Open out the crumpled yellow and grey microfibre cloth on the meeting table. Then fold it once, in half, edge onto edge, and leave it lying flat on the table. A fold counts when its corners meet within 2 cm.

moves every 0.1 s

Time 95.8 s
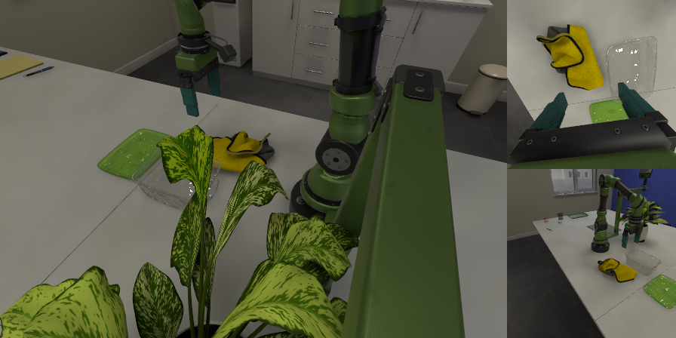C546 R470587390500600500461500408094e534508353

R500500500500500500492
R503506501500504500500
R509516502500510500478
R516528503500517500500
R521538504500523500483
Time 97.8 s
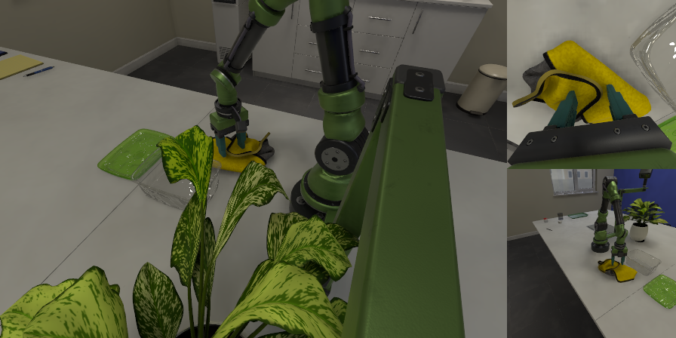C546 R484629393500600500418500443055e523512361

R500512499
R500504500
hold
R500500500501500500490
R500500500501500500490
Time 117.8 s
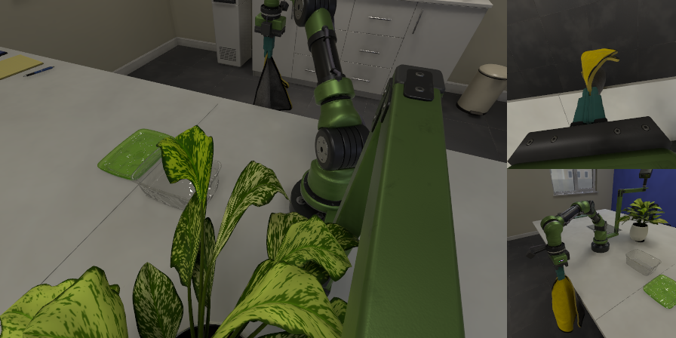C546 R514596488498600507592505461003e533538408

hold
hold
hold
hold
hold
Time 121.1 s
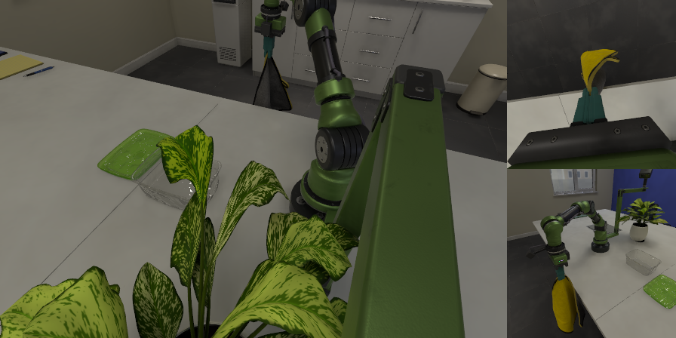C546 R514596488498600507592505461003e533538408

R524500489497502498500
R531500486497503499500
R531501484496503499500e519486490
R530501480496503499500e517485488
R524502475496503498500e508482483
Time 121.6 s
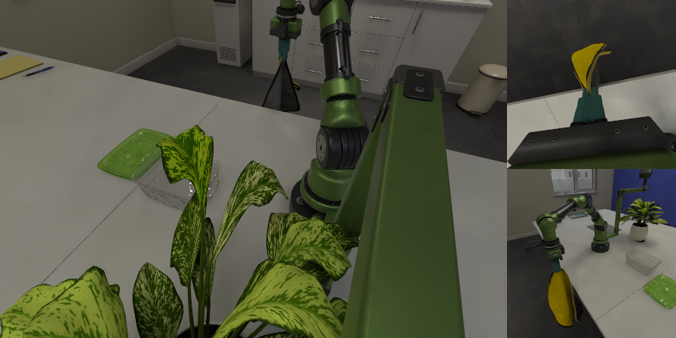C546 R528597480500600502590501456003e541531403

R511504471498500499500e499479478
R497506470499498500500e497480477
R482508478499495500500e496489486
R472510488499493499500
R467511497499492499500
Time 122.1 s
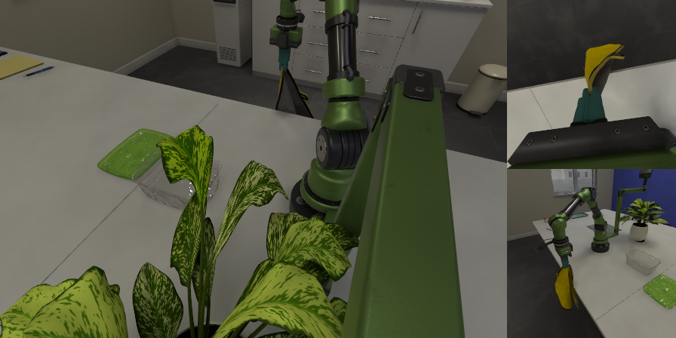C546 R525601468501600500592499461003e539524394

R466511501500492500500
R466513501500492500500
R466515500500492500500
R465517497500492501500
R465519494500492501500
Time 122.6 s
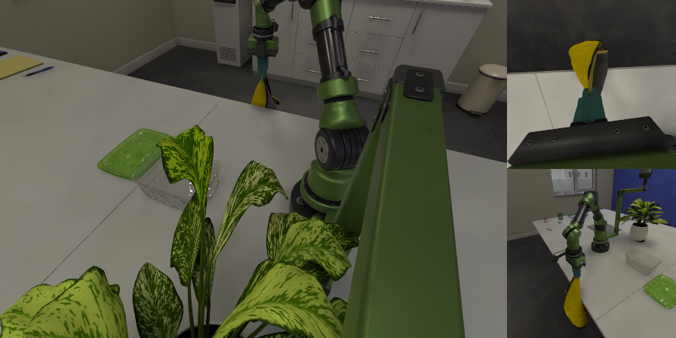C546 R506608468501600499597499475003e532528398

R467521491500492500500
R468522489500492500500
R469522484500494500500
R470522479
R474520473
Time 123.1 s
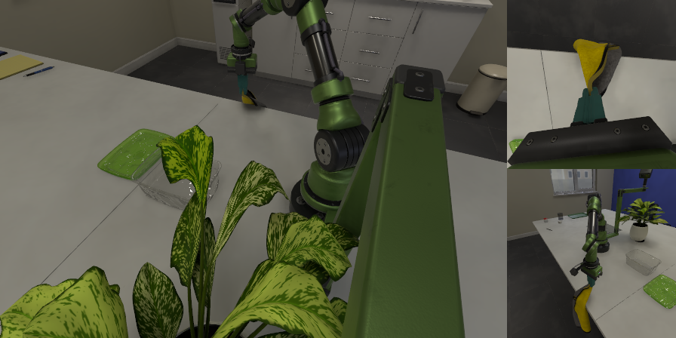C546 R489620460501600499599499486003e525531399

R477517470500501500500
R482513473
R488509480500501501500
R494505489
hold
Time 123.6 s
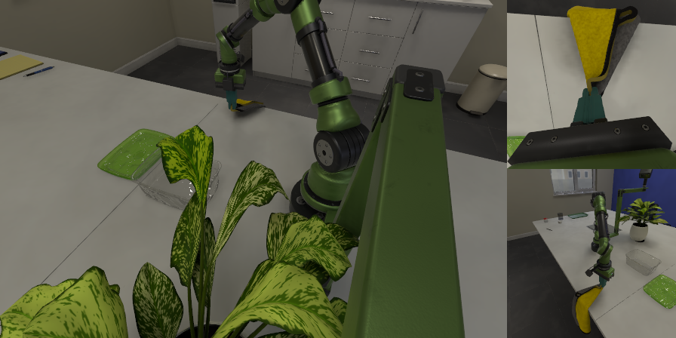C546 R481626448500600500599500484003e521529395

hold
hold
hold
hold
hold
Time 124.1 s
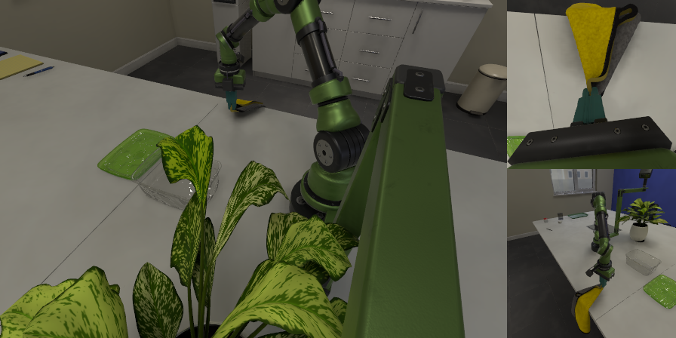C546 R481626448500600500599500484003e521529395

hold
hold
hold
hold
hold
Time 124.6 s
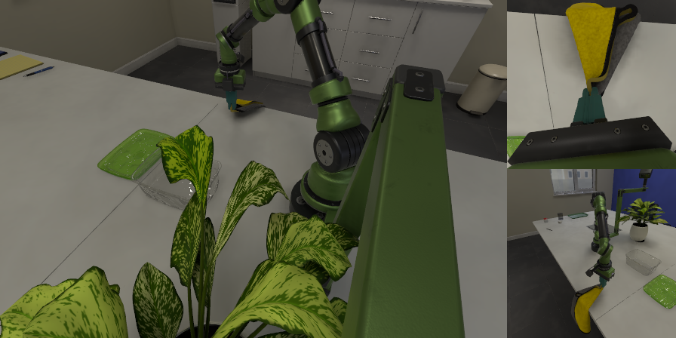C546 R481626448500600500599500484003e521529395

hold
hold
hold
hold
hold
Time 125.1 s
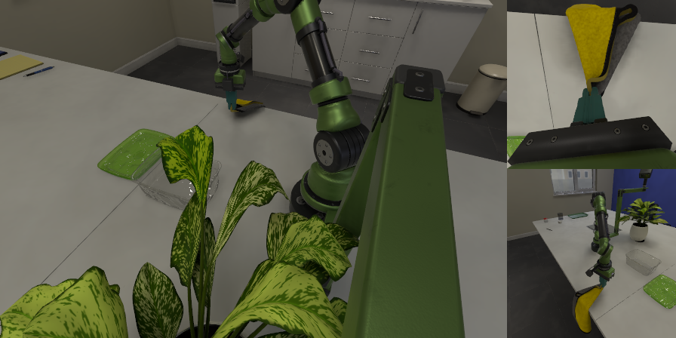C546 R481626448500600500599500484003e521529395

hold
hold
hold
hold
hold
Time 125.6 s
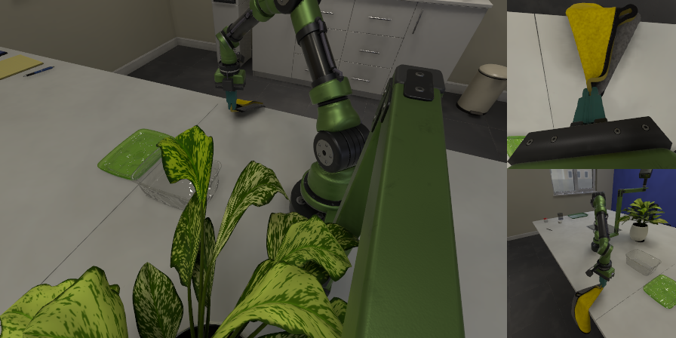C546 R481626448500600500599500484003e521529395

hold
hold
hold
R489501495500501500500
R478503491500502500500
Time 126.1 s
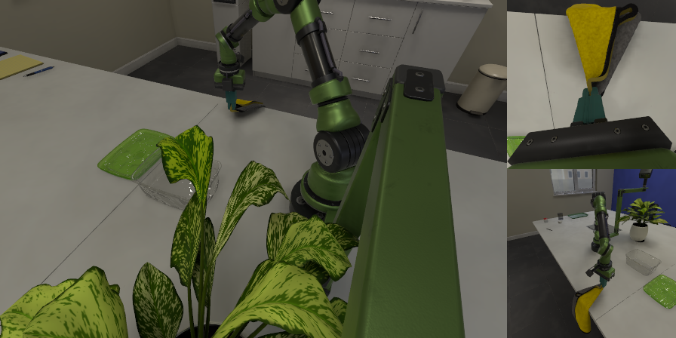C546 R480627448500600500599500484003e521529395

R467504486500503500500
R461505482500503500500
R459506476500504500500
R461506471500504500500
R465506466500504501500
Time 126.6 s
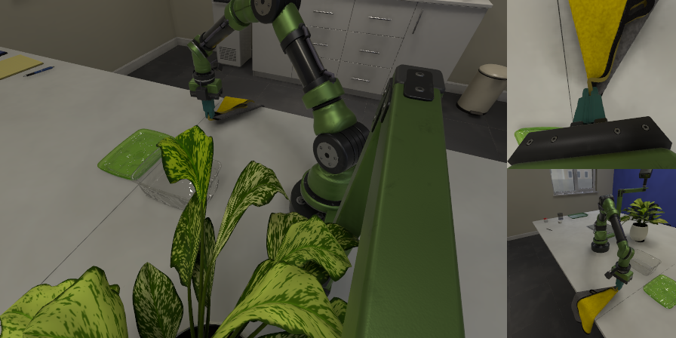C546 R460629437501600500597499477003e510533392

R469506462499503501500
R473505459499503500500
R476505457500503500500
R478506458500503500500
R480506460499503500500
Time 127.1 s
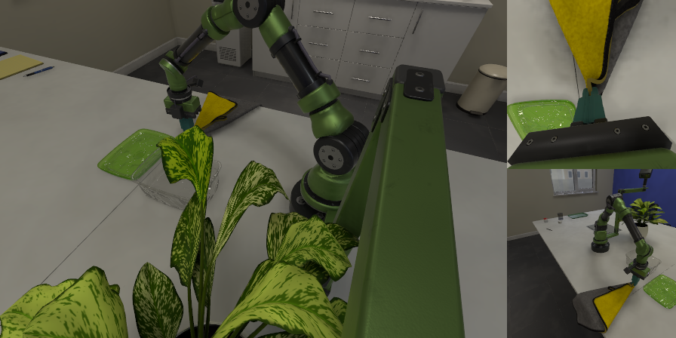C546 R446632415500600500596500472003e502532384

R481505463
R484504466500502500500
R487504472
R491503480
R495502490
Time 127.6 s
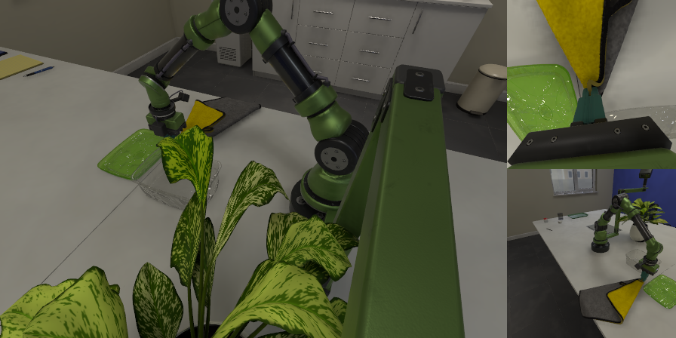C546 R438635399501600500595499469003e497532377

hold
hold
hold
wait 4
R500500499500501500526
hold
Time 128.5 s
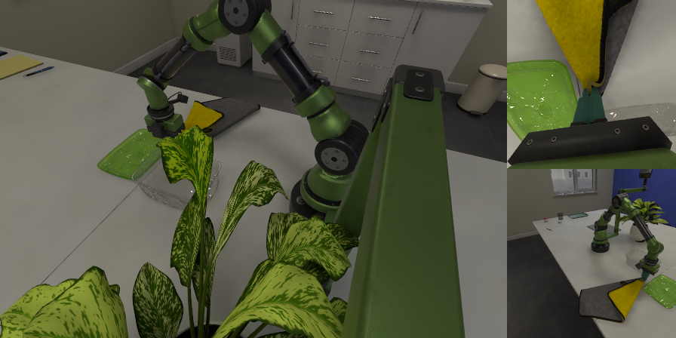C546 R438635398500600500595499469003e497532377

R500500500
hold
hold
hold
R500494500
R500483500
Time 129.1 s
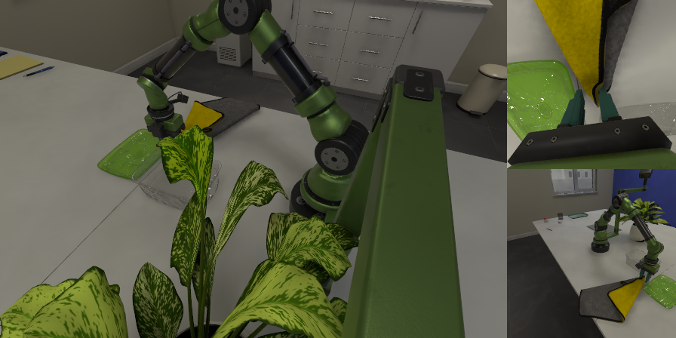C546 R438634398501600499595499468029e497532377

R502470503500499500509
R505461508
R511460519500497500500
R519467534500494500500
R525475544500492500500
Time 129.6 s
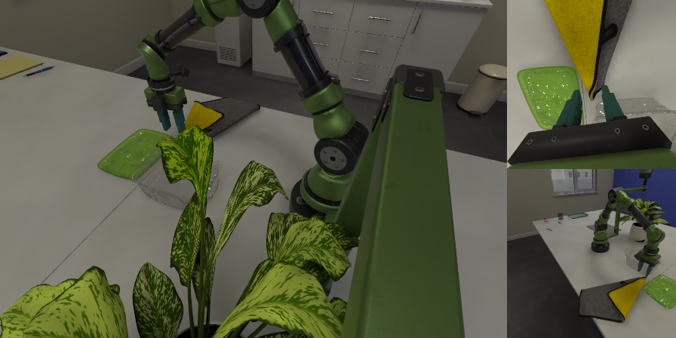C546 R442616407500600500596500473038e505525377

R528480547500491500500
R529485548500491501503
R528491549501491502500
R528499549501491504504
R528506549501491505500
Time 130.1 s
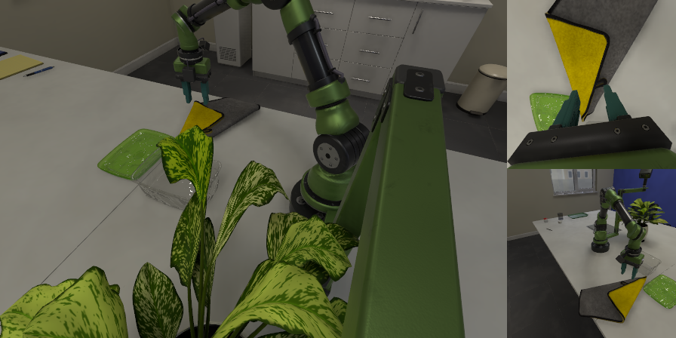C546 R457609432497600500599503490045e515524385

R526510546500492505504
R522511540500493505500
R517509532501494504500
R513507523501496503500
R508504514501498502500
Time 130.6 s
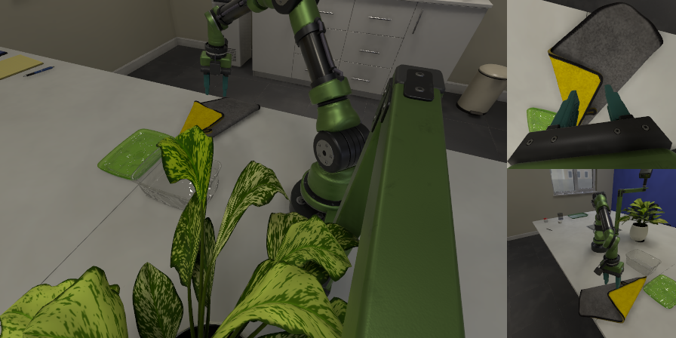C546 R468614452489599499599511502049e521530396

R503502506
hold
R500500500500500500500
hold
hold
R499509498
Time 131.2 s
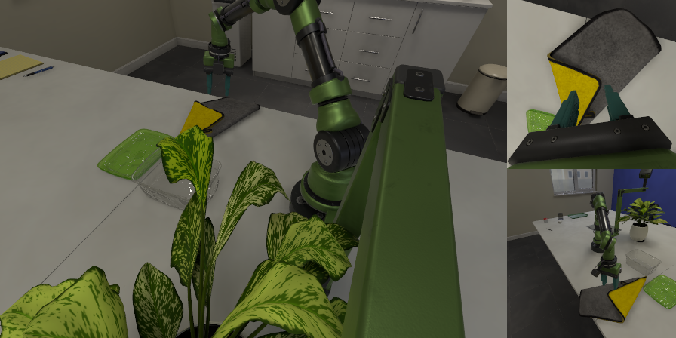C546 R469615453488599500599512502049e521530397

R498519496
R498527494499499500500
R498531493
R498531494
R498528497
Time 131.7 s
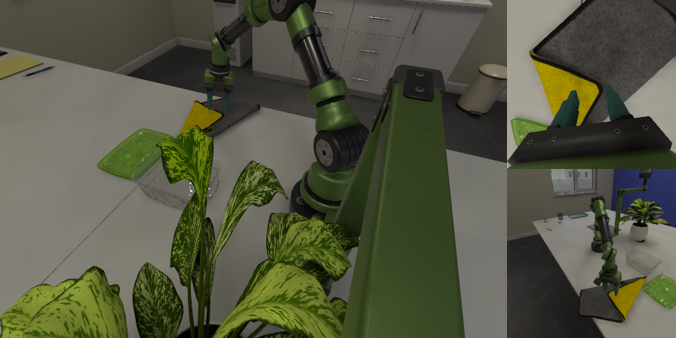C546 R468628451488599499599512503049e520534400

R500522499
R500516500
R500508500
hold
R500500500
R500500500500500500490
R500500500500500500490
R500500500500500500490
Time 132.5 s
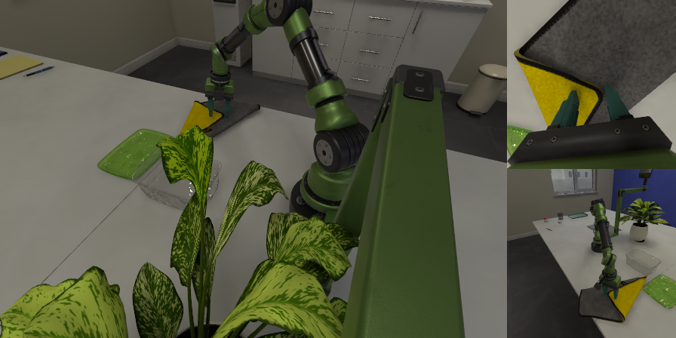C546 R468636450488599499599512503049e518537402

hold
hold
R500500500500500500490
R500500500500500500490
R500500500500500500490
